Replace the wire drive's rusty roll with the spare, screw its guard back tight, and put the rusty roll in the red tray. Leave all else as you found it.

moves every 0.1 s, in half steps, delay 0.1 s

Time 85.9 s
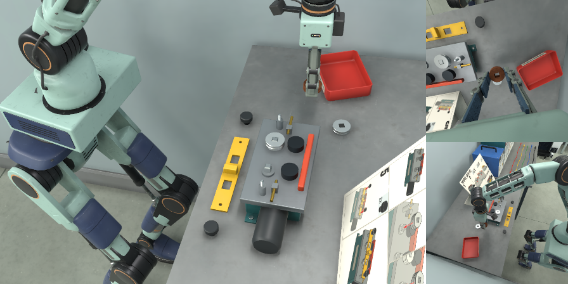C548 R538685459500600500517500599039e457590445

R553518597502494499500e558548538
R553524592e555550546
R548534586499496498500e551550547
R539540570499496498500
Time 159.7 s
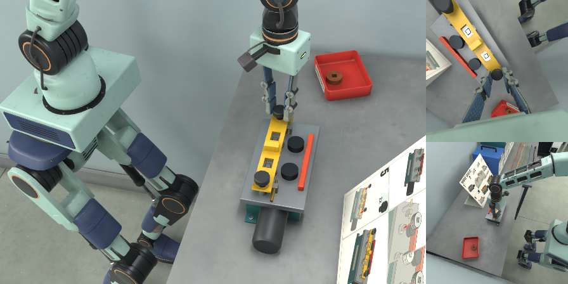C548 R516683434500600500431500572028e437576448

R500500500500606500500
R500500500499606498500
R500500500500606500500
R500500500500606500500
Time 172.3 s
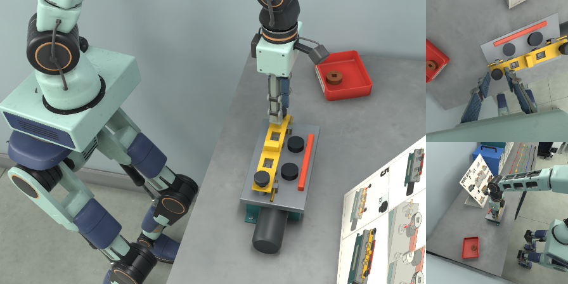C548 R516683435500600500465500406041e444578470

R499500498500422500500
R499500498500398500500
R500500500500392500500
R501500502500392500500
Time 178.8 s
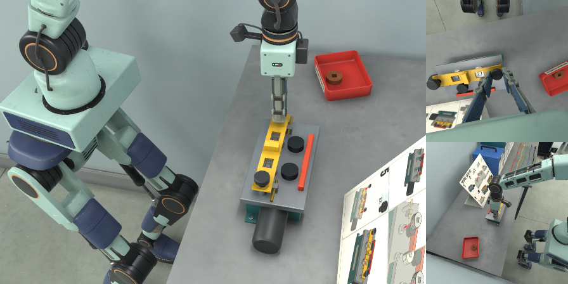C548 R516684434500600500535500594028e439576454

R498502501500606500500
R498502501500606500500
R498502501500606500500
R498502501500606500500
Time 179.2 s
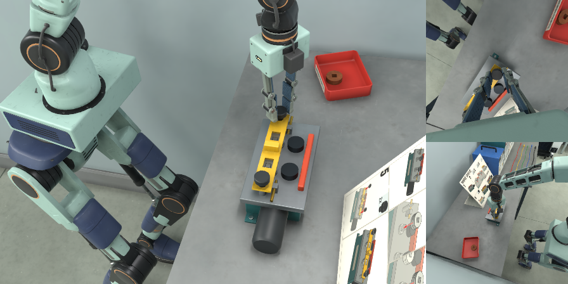C548 R516684434500600500592500538028e440576458

R498502501500604500500
R498502501500604500500
R498502501500606500500
R498502501500604500500
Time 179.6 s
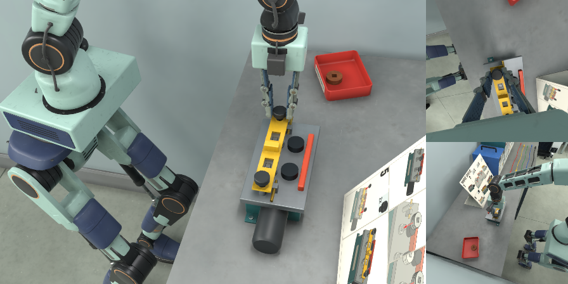C548 R516684434500600500592500460028e441576462

R500502500500606500500
R500502500500608500500
R500502500500606500500
R500502500499606498500
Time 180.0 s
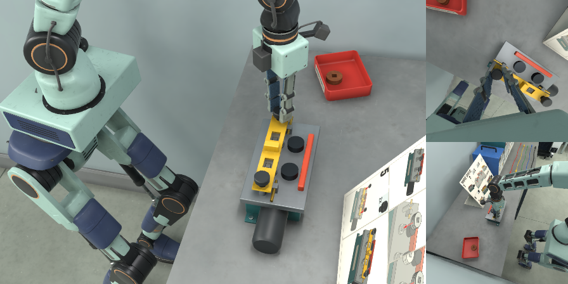C548 R516684435500600500534500406028e443577466

R500502500499606498500
R500502500500602500500
R500502500500564500500
hold
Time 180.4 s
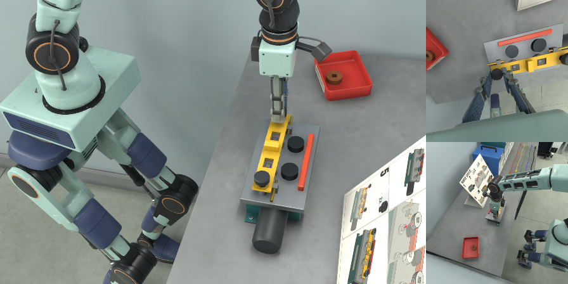C548 R516684435500600500470500404029e444577469

hold
hold
R500500500500504500518
hold
hold
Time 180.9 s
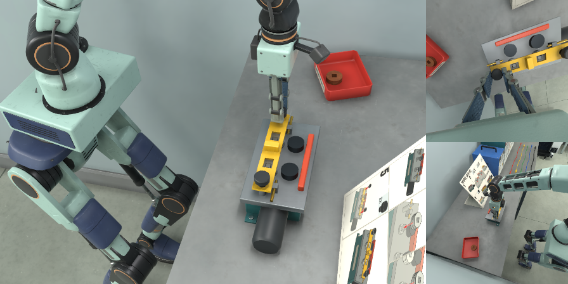C548 R516684435500600500469500405032e443577470

hold
hold
hold
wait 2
R500482500
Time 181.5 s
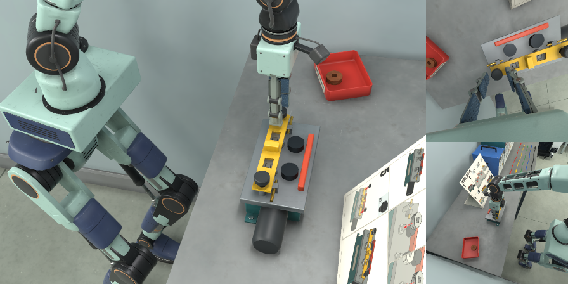C548 R516684435500600500468500405047e443577470

R496458502
R483434505
R465422509500500500514e447476514
R444428516e437474525
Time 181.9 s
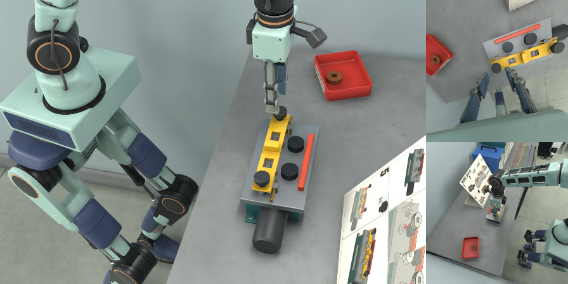C548 R511671436501600500468500405049e435573471

R433446521501500502500e431476526
R442464517e443482520
R461480511e464490513
R481492506e484496509
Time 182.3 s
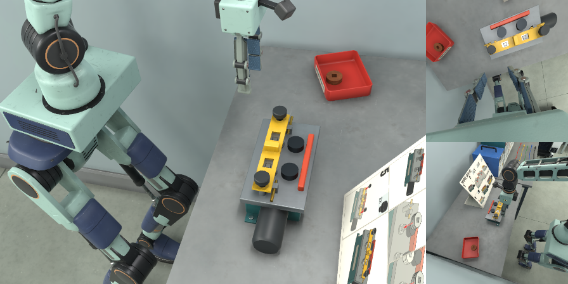C548 R499662439501600500468500405061e422569475

hold
hold
hold
hold
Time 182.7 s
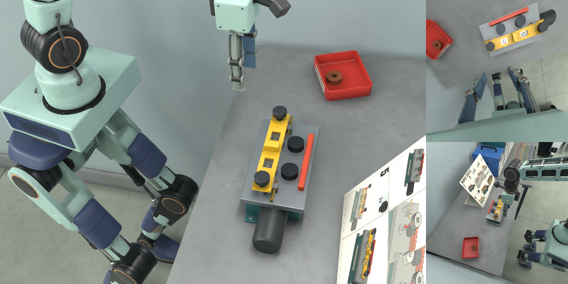C548 R499661439500600500468500405061e422569475

hold
hold
hold
hold
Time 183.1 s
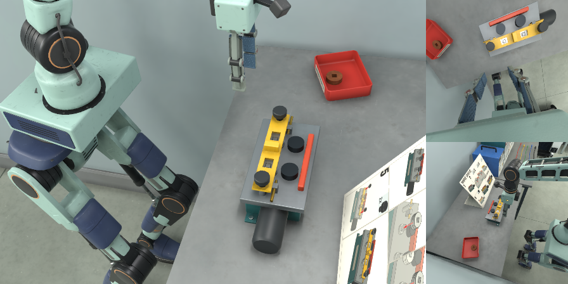C548 R499661439500600500468500405061e422569475

hold
hold
hold
hold
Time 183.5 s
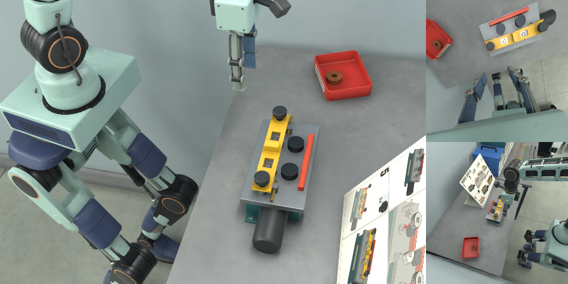C548 R499661439500600500468500405061e422569475

done
